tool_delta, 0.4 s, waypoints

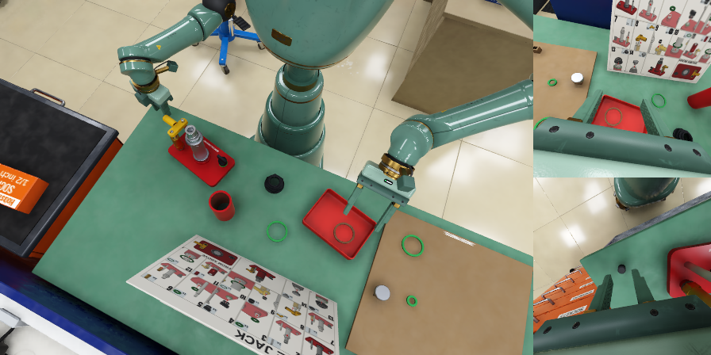R -323 802 546, 0 100 0, 81 0 -59, 34. L 227 674 169, -38 67 -64, -86 0 51, 67. Base. Camera 853, 1 93 37, 100 -1 0

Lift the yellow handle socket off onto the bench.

R491516451500501446500 L500500500
